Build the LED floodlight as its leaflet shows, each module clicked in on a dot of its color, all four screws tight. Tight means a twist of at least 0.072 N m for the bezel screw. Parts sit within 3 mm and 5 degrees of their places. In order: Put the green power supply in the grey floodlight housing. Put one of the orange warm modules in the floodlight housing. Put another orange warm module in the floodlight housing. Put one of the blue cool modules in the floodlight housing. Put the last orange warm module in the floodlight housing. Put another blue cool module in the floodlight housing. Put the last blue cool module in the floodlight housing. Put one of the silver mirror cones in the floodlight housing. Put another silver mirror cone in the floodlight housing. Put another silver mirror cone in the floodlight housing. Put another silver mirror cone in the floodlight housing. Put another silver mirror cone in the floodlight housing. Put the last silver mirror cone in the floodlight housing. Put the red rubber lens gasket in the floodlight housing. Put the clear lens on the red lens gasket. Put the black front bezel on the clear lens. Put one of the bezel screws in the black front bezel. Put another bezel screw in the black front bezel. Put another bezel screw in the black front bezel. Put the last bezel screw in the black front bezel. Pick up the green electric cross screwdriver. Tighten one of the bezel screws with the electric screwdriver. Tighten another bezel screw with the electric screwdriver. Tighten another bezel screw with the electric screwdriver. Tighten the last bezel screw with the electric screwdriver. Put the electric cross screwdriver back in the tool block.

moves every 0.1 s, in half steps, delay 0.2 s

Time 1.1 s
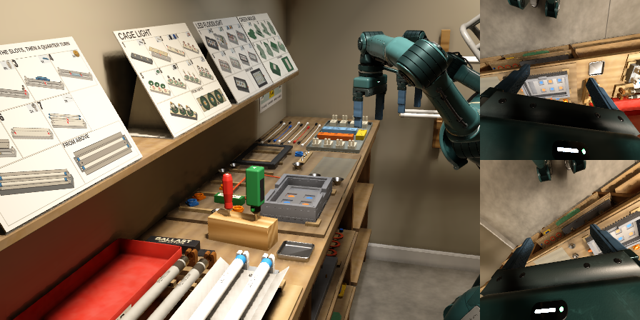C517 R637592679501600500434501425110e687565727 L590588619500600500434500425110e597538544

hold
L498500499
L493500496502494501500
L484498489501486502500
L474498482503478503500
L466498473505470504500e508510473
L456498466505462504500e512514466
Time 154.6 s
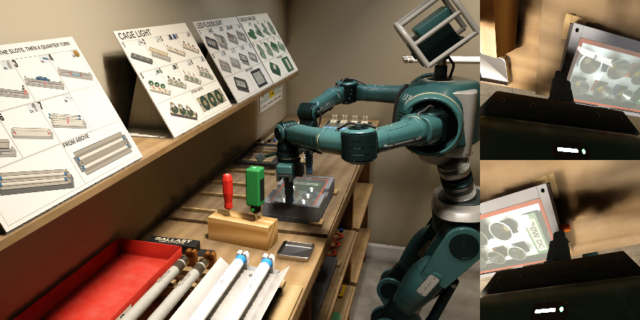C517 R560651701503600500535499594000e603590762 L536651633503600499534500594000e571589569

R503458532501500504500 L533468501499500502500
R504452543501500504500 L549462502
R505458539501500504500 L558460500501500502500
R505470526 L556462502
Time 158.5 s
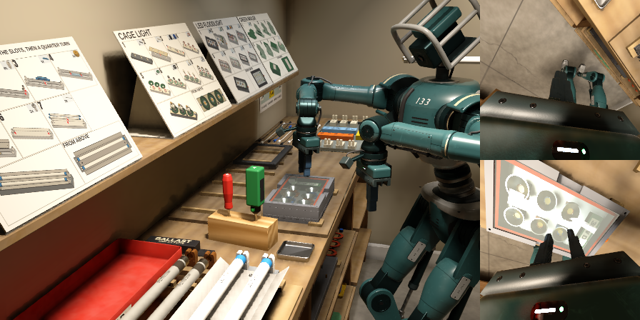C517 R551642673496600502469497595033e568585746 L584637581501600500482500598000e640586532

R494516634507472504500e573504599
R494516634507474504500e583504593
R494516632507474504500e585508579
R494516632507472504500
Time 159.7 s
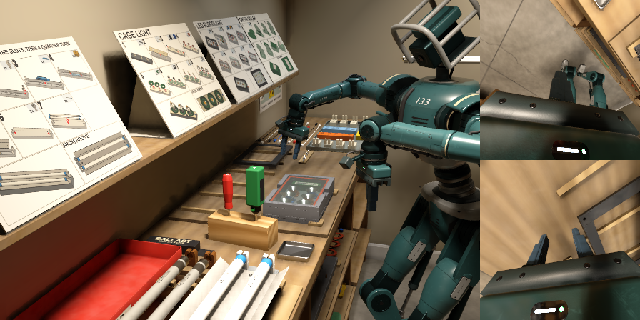C517 R547652761483598508421482558046e621591795 L584637581501600500482500598000e640586532

R496514620507474504500e532504503
R497512603507478504500e521506500
R497514572504484501500e509504498
R498514543502490501500e501500498
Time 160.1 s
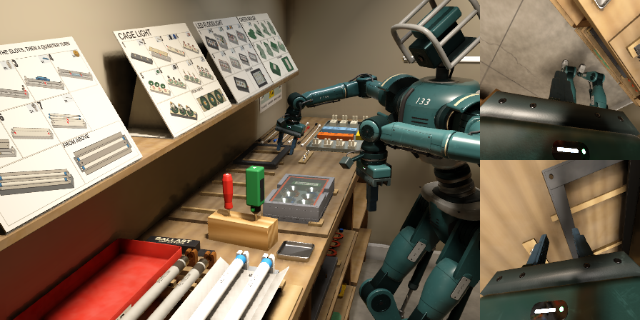C517 R546656789479597508411477540046e631591797 L584638581501600500482500598000e640586532

R499508518e501500498
R498502506
hold
hold
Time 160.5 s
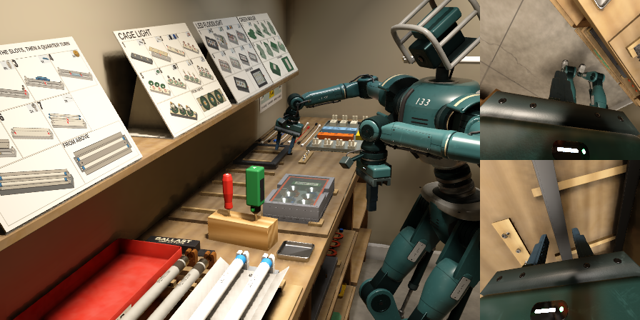C517 R545659800477597507408476532046e632592797 L584637581501600500482500598000e640586532

hold
R497510497
R491518495502502499500
R493522496
R496520499
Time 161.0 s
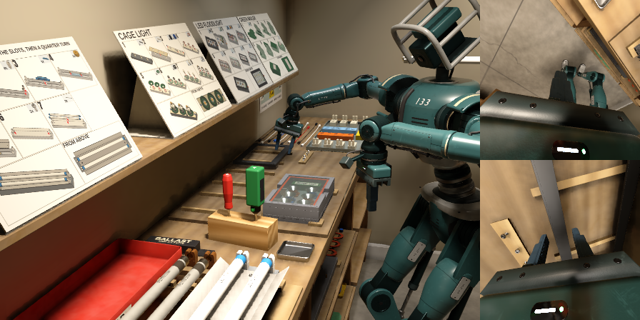C517 R545659800477597508409476532046e632592797 L584637581501600500482500598000e640586532

hold
R500502500500498500460
R501500498500498500460
R500500500500500500460
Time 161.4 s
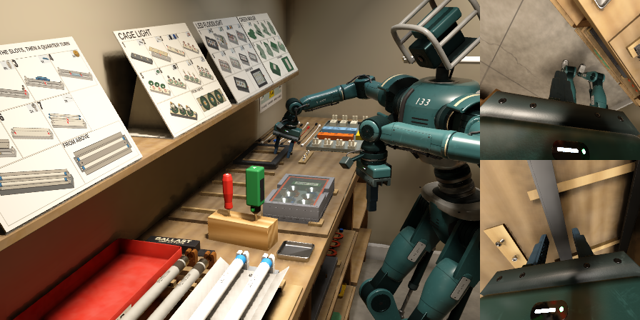C517 R544663800478597509409476533046e630592796 L584637581501600500482500598000e640586532

R500500500500502500467
hold
R500500500500500500500
hold
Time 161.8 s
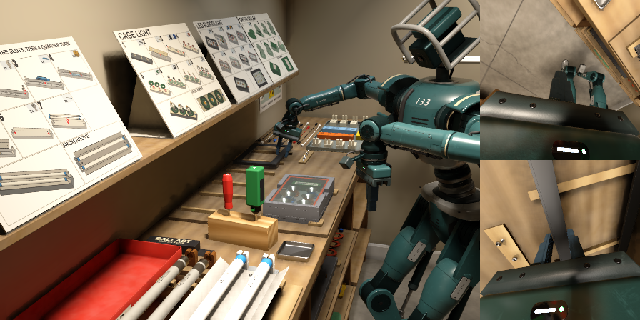C517 R544663800478597509409476533029e630592796 L584637581501600500482500598000e640586532

hold
hold
hold
R499500502
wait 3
R501484496
R502468486
R506462452
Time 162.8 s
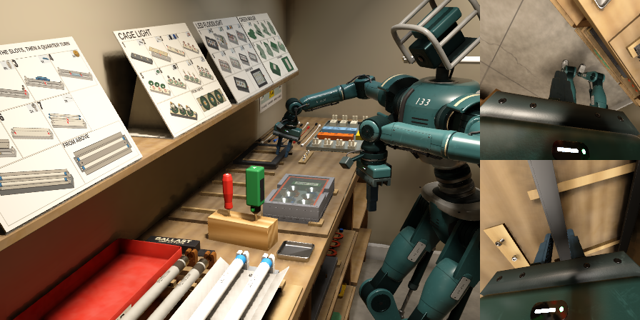C517 R544663800478597509409476533029e629592796 L584637581501600500482500598000e640586532

R512466416
R516468390
R518470376
R520470368498498501500
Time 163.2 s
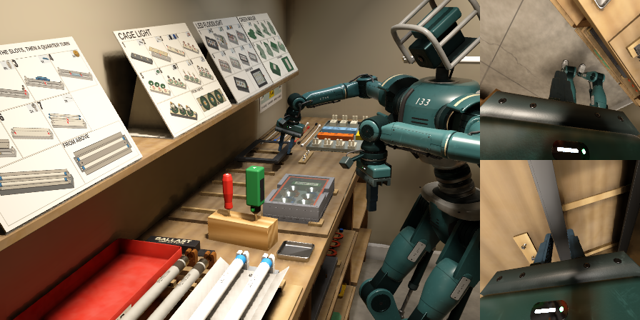C517 R546656787478597509409476533029e631591797 L584637581501600500482500598000e640586532

R521472366
R520474368
R520478368
R521482366e421490479 Le502500501
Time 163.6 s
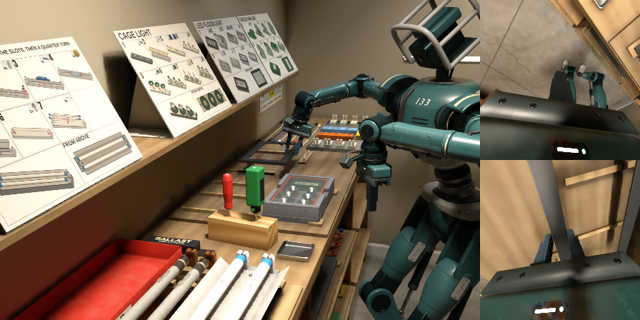C517 R551650759478597509409476533029e627591796 L584637581501600500482500598000e640586532

R519484366e407484468 Le502500501
R519484366e398484457
R522490369498500499500e392484441
R521492366498500499500e387486425
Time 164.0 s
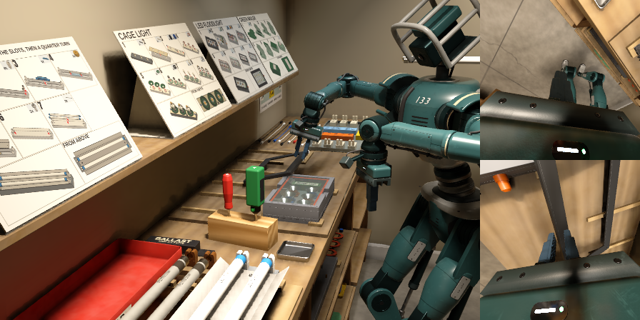C517 R556645730477597509409475533013e610589791 L584638581501600500482500598000e640586532

R494502536500500500500e532504520 L500500500
Re582512555
hold
hold
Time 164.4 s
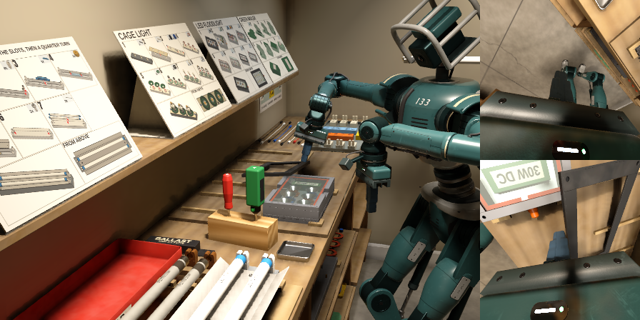C517 R557645722477597510409475533000e596587783 L584638581501600500482500598000e640587532

hold
hold
hold
hold
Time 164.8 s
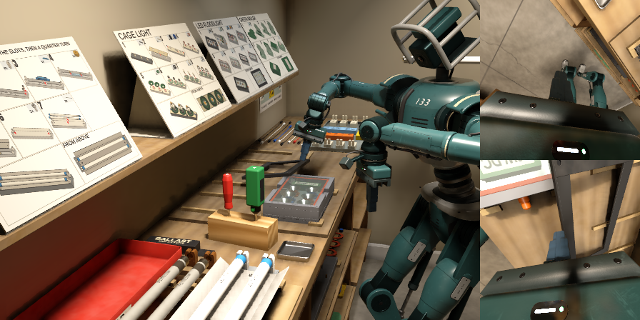C517 R557645723477597509409476533000e602588787 L584638581501600500482500598000e640587532

hold
hold
R498500501500500500540
R489504507500500500540
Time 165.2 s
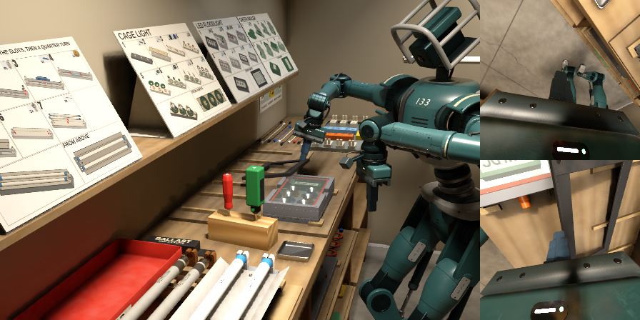C517 R557645723477597509409476533000e602588787 L584638581501600500482500598000e640587532

R477508514501500502540
R459512525501502502536
R444516536501504502500
R427522543501504502500
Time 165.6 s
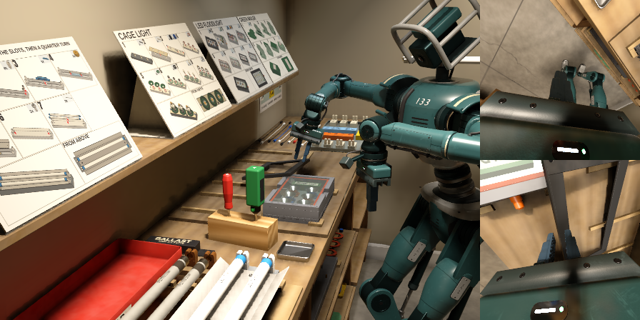C517 R553646725476597509409475533024e602589787 L584638581501600500482500598000e640587532

R414528552501504504500
R411528555500504506500
R411528555501504504500
R421524548501504504500
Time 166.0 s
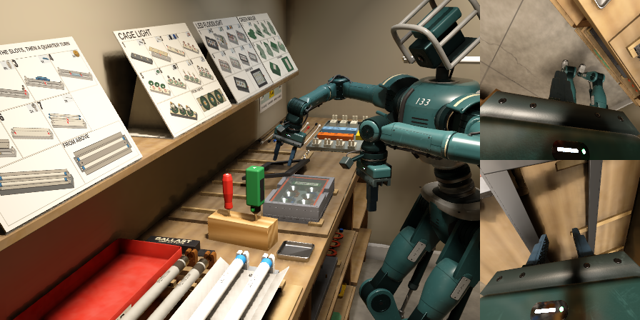C517 R536651735475596510411473536047e600590786 L584638581501600500482500598000e640587532

R436520540501504504500
R457518527
R475516514
R490508505
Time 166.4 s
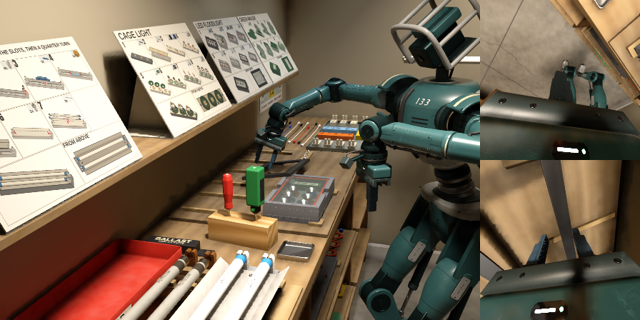C517 R520657745473596512412470538047e596592783 L584638581501600500482500598000e640587532

R498502501
hold
hold
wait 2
R512490495498500499500
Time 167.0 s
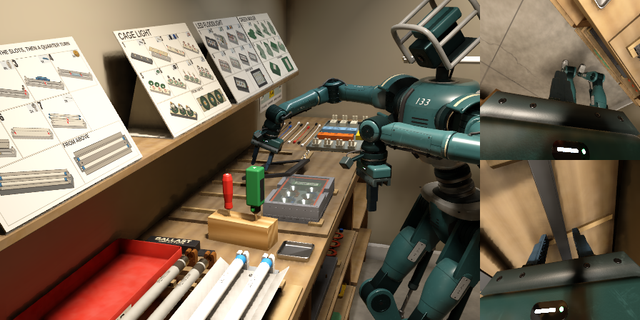C517 R518658746472595512413470538047e595592782 L584638581501600500482500598000e640587532

R528480490497500497500
R554474480492498493500e526486518
R580470469489496488500
R601466461486496485500
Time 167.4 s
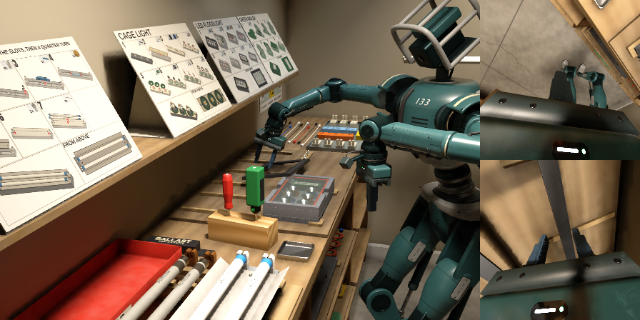C517 R523655744474596510412472538047e596592783 L584638581501600500482500598000e640587532

R612464458484496483500
R606470460484494483500
R585484467487496486500 L500500500
R549508481492498491500
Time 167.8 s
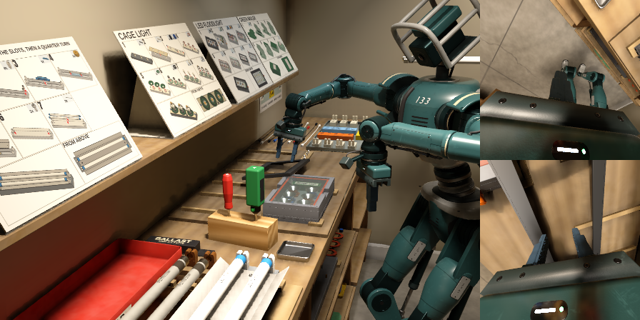C517 R545648736484599499408486538047e606590789 L584638581501600500482500598000e640586532

R521526494
R504522499
hold
hold
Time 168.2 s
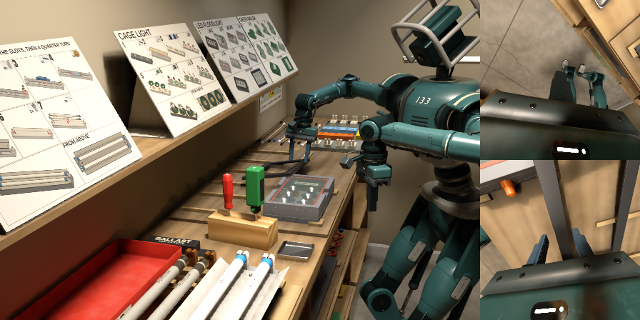C517 R554650733489599494407492537047e612590792 L584638581501600500482500598000e640586532

hold
R500500500
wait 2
R497510497499500498500
R493520496
R494524498501500498500
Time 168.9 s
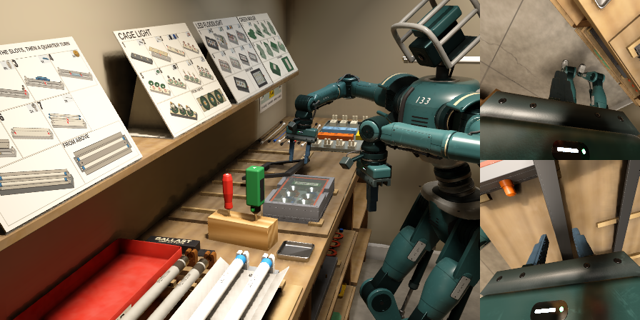C517 R554650733489599493407492537047e612590792 L584638581501600500482500598000e640586532

R498522499
R500514500
R500504500500500500460
R500500500500500500460
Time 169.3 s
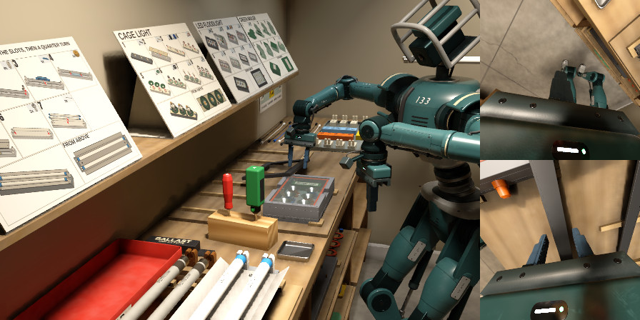C517 R553655732491599493407494537047e610591791 L584638581501600500482500598000e640586532

R500500500500500500460
R500500500500500500463
hold
hold
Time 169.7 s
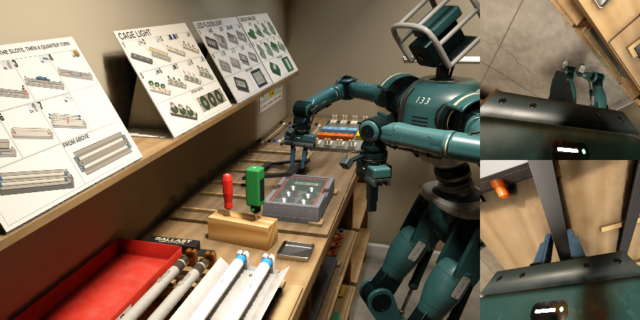C517 R553656732491599493407494537029e610591791 L584638581501600500482500598000e640586532

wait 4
R500492500
R500482500
R500476500505500506500
R501474498509500511500
R503472497513498514500
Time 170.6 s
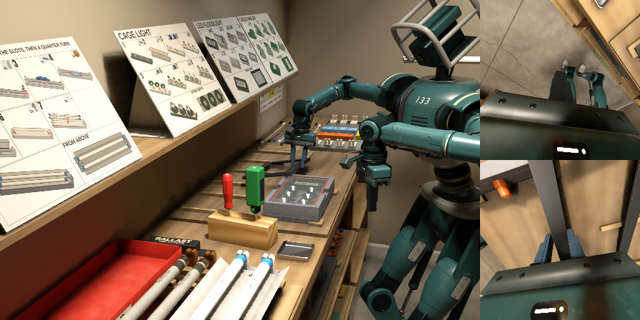C517 R553654732492599493407495537029e610591791 L584638581501600500482500598000e640586532

R505474497516498515500
R504478499517498513500
R503480497514498510500
R501486498508500509500
